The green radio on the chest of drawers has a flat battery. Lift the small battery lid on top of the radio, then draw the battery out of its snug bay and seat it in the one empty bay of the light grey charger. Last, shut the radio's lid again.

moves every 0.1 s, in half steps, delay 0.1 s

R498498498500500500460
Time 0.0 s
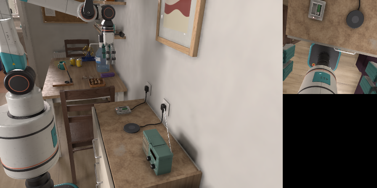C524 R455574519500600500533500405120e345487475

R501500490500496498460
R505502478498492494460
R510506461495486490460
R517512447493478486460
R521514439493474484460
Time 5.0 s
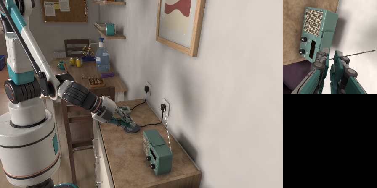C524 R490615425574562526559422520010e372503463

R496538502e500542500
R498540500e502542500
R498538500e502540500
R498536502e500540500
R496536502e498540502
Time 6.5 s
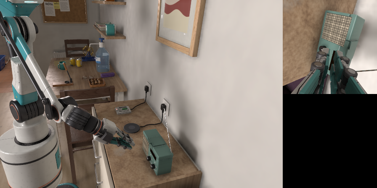C524 R490639425574562526559422520010e371530464

hold
R506504504
R521512509
R535522516
R545528520500502500500
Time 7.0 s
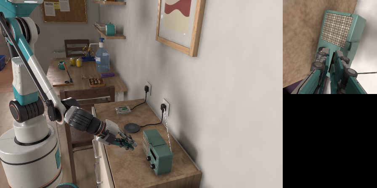C524 R493642426574562526559422520010e373530463

R547528519
R543522518
R535512516
R529502512
R519496509
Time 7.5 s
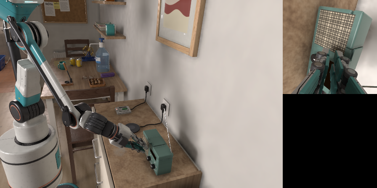C524 R505648431574562525559422520010e384534459

R510494505
R504488504
R500480502
R498474502
R500472502
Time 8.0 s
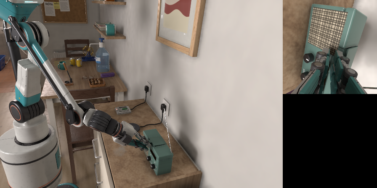C524 R508646432574562525559422520010e385534460

R504474504500500502500
R508474506498500504500
R510472505496500506500
R514472507497500510500
R519472509495500514500
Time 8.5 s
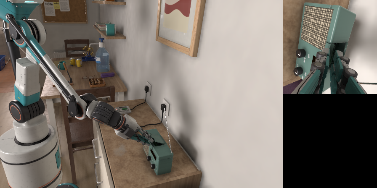C524 R510639432572565525562424521009e381532463

R523470511493500518500
R527470511493500520500
R531474512493500520500
R533480512491500521500
R533486514491500521500
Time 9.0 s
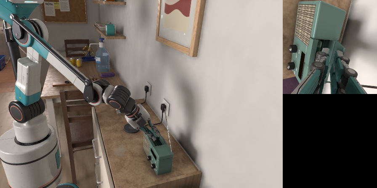C524 R518632435557580520575440526010e382532465

R531490512493500518500
R525494511495500514500
R512496507496500508500
hold
hold
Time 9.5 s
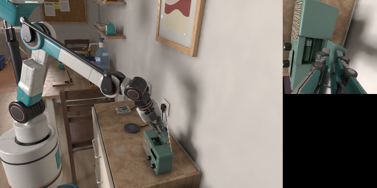C524 R525631438545588515583452529010e390535465

hold
R492498508494502500500
R483498519484504501500
R474496532476506499500
R466494538470508500540
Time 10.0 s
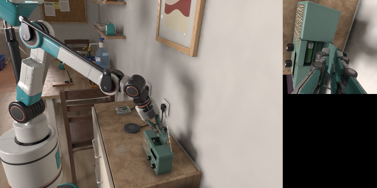C524 R523631440545589507584455531010e387534467

R466496540466508500540
R470500540464508500540
R476504539464510500540
R482508539464510500540
R488512537464508500540
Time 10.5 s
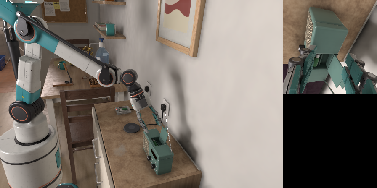C524 R515632451545586475586466537060e378530475

R490514537464508500537
R490514537464508500500
R490512537466508500500
R492514535466510500500
R492516533464510500500
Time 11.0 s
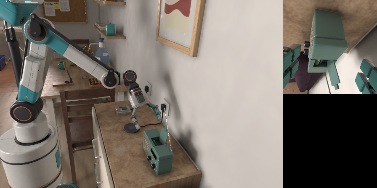C524 R513636461542571444589478540105e384532482

R494522528464510502500
R495526520466510502500
R497532514466508500500
R497536510466508500500
R498536508466510502500
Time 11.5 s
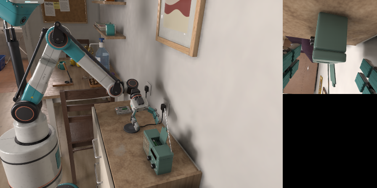C524 R512643467537548420592491537105e400540492

R498534508466510502500
R498528506472508502500
R498518504482506499500
R498508500492502500500
hold
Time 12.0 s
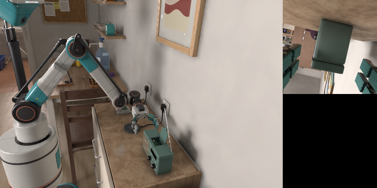C524 R512651469532526409595499533105e417553501

R498498498500502500500
hold
R500498500500500500500
hold
hold
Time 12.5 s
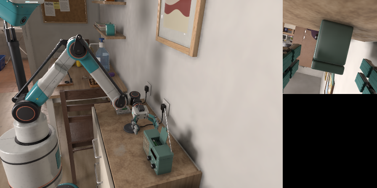C524 R512651469531526408595500532105e418554501

R500498496
hold
hold
hold
R503502484
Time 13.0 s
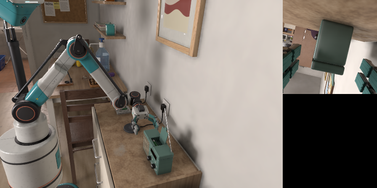C524 R512651469531526408595500532105e418554501

R510506467
R515510451
R519512441
R518514437
R519514441500500500460
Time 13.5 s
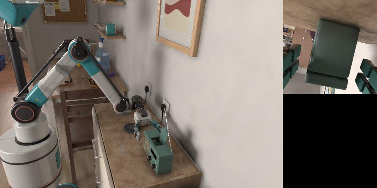C524 R516654458531526408595500532105e422556497

R514510455500500500460
R508506467500500500460
R505502480500500500460
R501500488500500500490
R500500494500500500490
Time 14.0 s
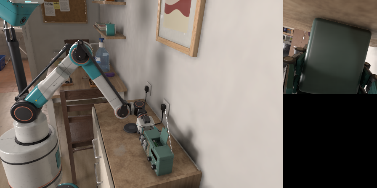C524 R519657448531526408595500532071e425558492

R500500496500500500490
hold
hold
hold
R498492498502500498500
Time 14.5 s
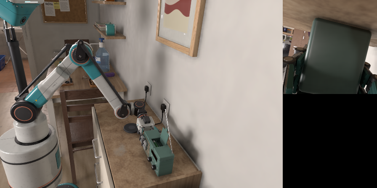C524 R519657448531526408595500532071e425558492

R498484496504500494500
R494480496507502484500
R488482497506504472500
R486486499508504465500
R486484499508504465500
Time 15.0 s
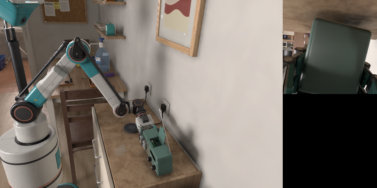C524 R518654447533527410594484529071e422555491

R486484497508506465500
R486488497508506463500
R486492497506504464500
R486492497506504464500
R486494497508506465500
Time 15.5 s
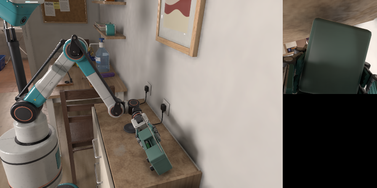C524 R515653446538524411584450522071e420553490

R486496497508506465500
R486496495508506463500
R488494495508506463500
R486496497506506464500
R486496497506504464500
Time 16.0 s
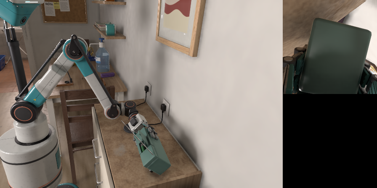C524 R512652445540520411563423511071e419552489

R488496497506504464500
R486496495506506464500
R486496497506506464500
R486498497506506466500
R486500497506506466500
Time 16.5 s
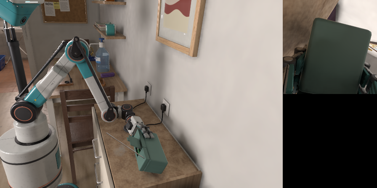C524 R508653444542514410533406501071e421554490

R488500497506506464500
R492502498506506464500
R500502500504504464500
R518502507504498464500
R537500512504494464500
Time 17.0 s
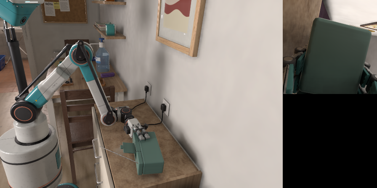C524 R507655443541506409499400493071e426558491

R549498517504492468500
R557496521503490474500
R559496521501488482500
R559494521499488490500
R549494517500490496500
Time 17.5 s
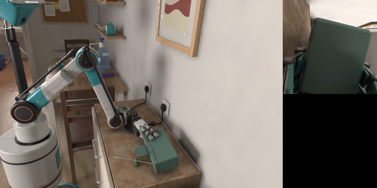C524 R523655448550500413477404487071e431565492

R535494512498492498500
R518494507
R504494502498498498500
hold
hold
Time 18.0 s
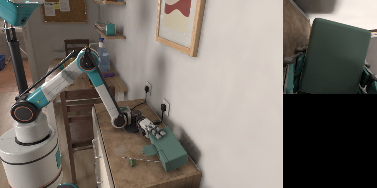C524 R530655451554500416476404485071e433566492

hold
R498496500
hold
hold
hold
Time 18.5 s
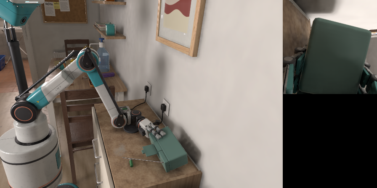C524 R530655451554500416476404485071e433566492

R494494502494498506500
R492492504491498517500
R490490507489498525500
R490490507488498529500
R488490505486498531500
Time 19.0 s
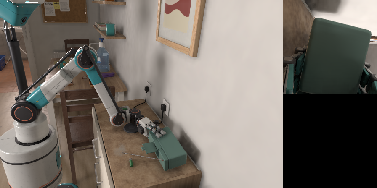C524 R528655452555504417492401489071e431564492

R490488501484498533500
R492486498484498533500
R492488498484498531500
R490488499484498531500
R490490499486498533500
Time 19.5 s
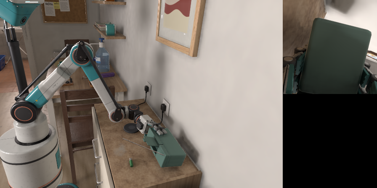C524 R526653452555512417525403503071e426559492

R492492496486498533500
R492492496484498533500
R492494496484498531500
R490494499484498531500
R490494499484500533500
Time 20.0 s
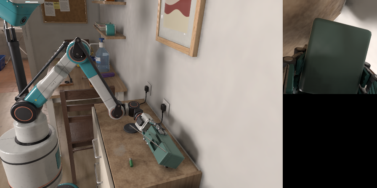C524 R524653451551519416555418515071e422555491

R490492499484500533500
R492492498486498533500
R492492496486498531500
R490494497484500531500
R490496499484500533500
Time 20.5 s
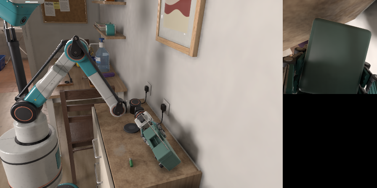C524 R522652450545524414578442525071e420554491

R492498498484498533500
R492498498484498533500
R492500496484500533500
R490502499486500533500
R490504499486500531500
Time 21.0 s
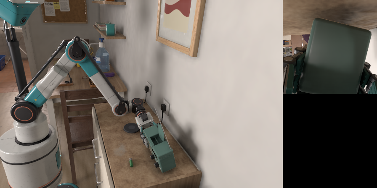C524 R520653450537526411592475531071e421554491

R490504499486500529500
R494506498487500523500
R496508498491500515500
R496508500494500506500
R496506500
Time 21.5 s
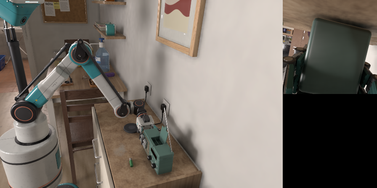C524 R519656449531526409595499532071e424557492

R498500500498500500500
hold
hold
R498502500502500500528
hold
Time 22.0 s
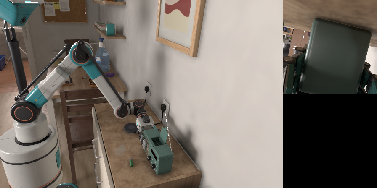C524 R519657450531525408595500532071e425558493

hold
hold
R498496498
hold
hold
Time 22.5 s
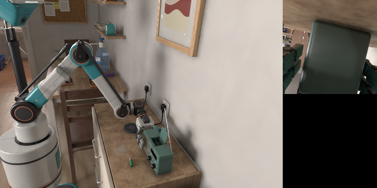C524 R519657449531526409595500532099e425558492

hold
R497492510502500500500
R491486525506500502500
R482478545512500505500
R476472565518500507500
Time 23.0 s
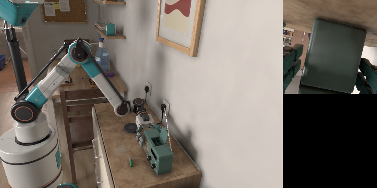C524 R518656453531529409595500532099e423557493

R470466574520502507500
R468464570522502507500
R467466552526504505490
R465468524530508502500
R462470500532510502500
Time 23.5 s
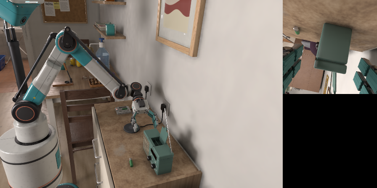C524 R510648470527548416595499530100e408545496

R457472482534514502500
R457472476534514502500
R457472476534514502500
R459474476534514502500
R460474474534514502500
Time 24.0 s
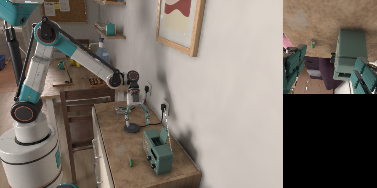C524 R498640466515575435599494516090e391535487

R464480470534514502500
R472488462534516502500
R479496455532516502500
R485502449532514502500
R487506445534514502500
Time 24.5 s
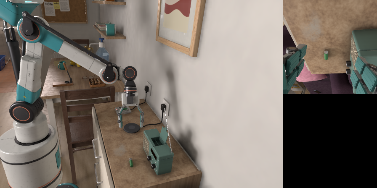C524 R491637456506592461600493499090e379530479

R489506445534514502500
R489506445532514502500
R489506447532514502500
R489504455528512500500
R492502464522510501500
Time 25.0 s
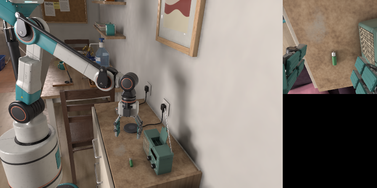C524 R488640441500600492599498484090e380531472

R493500478512524499500
R496498492504550500500
R496498500500576500500
R498498502500594500500
R498496502500604500500
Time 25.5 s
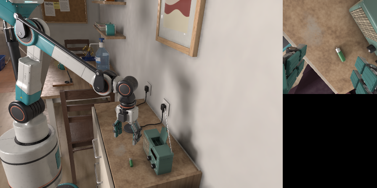C524 R487640437500600500581500441090e382532469

R498496500500606500500
R498498500500606500500
R498498500500606500500
R498496502500606500500
R498496502500606500500
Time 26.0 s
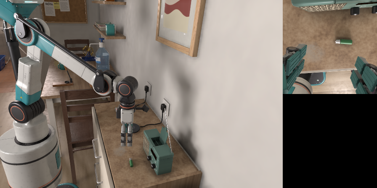C524 R487640437500600500492500400090e382532469

R498496500500598500500
R498498500500586500500
R496498500500560500500
R496498502500526500500
hold
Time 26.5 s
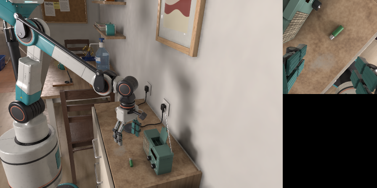C524 R487640437500600500425500433090e382532469

hold
R498496500
hold
hold
R498496500
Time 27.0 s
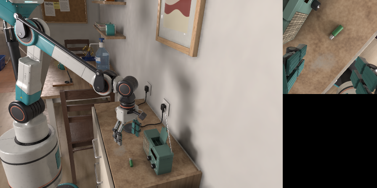C524 R487640437500600500425500433090e382532469

hold
hold
hold
R500506498500508500460
R504518492500518500460
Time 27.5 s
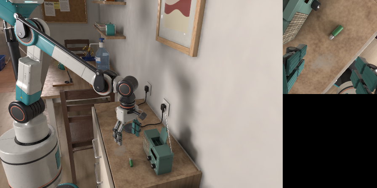C524 R487640437500600500425500434090e382532469

R507528486500526500460
R509534481500530500460
R509538481500534500479
R509540481500534500500
R511538481500534500500
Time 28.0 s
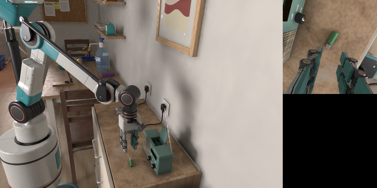C524 R490650432500600500410500457033e389534466

R511536481498532498500
R507536486498528498500
R503532490500520500500
R502528494500512500500
R500526498
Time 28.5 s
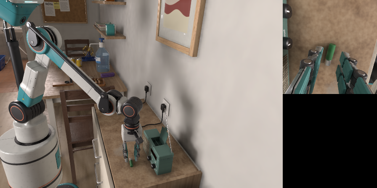C524 R493661428500600500402500481033e397538462

R498522500
R498518502500500500478
R496510502
R496502500
R498498500
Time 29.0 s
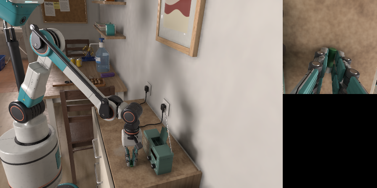C524 R493666428500600500402500482013e400540461

hold
hold
R498486502
R498474502
R496464508500496500500
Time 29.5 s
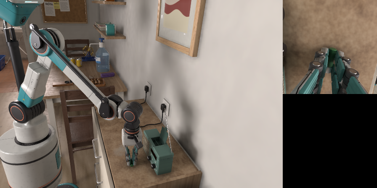C524 R493665428500600500402500482013e400540461

R493460520500492500500
R492464539498484500500
R489472555498478500500
R486480571498472500500
R485488583498466502500
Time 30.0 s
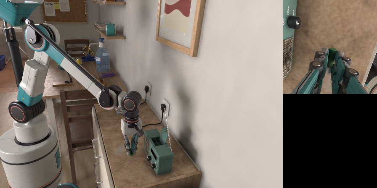C524 R491656438500600499405499468013e393536466

R483490587496464502500
R483492587498462502500
R483490589498462502500
R485490589498464502500
R485490587498464502500
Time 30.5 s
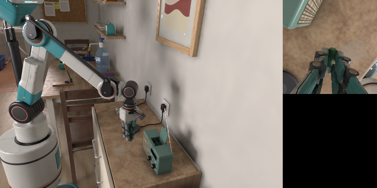C524 R487654462499600495422496437013e387533474

R485492585498464502500
R483492587498464500500
R483492587500464500500
R485490587500464502500
R487490585498464502500
